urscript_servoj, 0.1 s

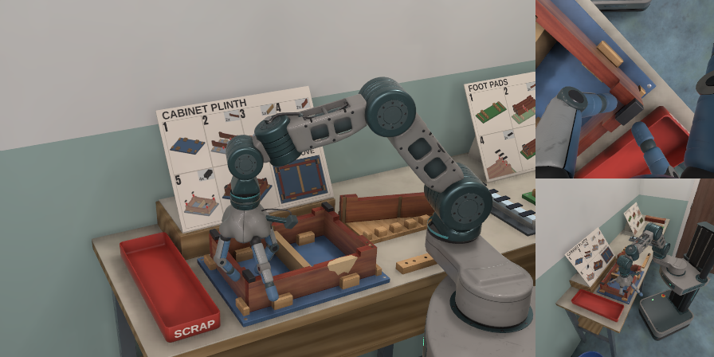R joints 56 -81 32 84 0 65 -19, 553 48 91, 0 0 -100, 72 69 0, 34, tips 0 -27 157, 124 0 138, 0 26 157, -124 0 138. Torso joints 558. Base. Camera 140 1167 885, 28 -85 -44, -95 -31 -1
servoj([0.9855, -1.4205, 0.5510, 1.4583, 0.0003, 1.1349, -0.3306])
rq_move(201)
set_thumb([0.000, -0.027, 0.157])
set_index([0.124, 0.000, 0.138])
set_middle([0.000, 0.026, 0.157])
set_ring([-0.124, 0.000, 0.138])
set_torso([0.558])
set_base([0.000, 0.000, 0.0000])

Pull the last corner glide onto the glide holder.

servoj([0.9899, -1.4250, 0.5551, 1.4606, -0.0008, 1.1272, -0.3302])
rq_move(202)
set_ring([-0.123, 0.000, 0.139])
set_base([0.000, 0.000, 0.0001])
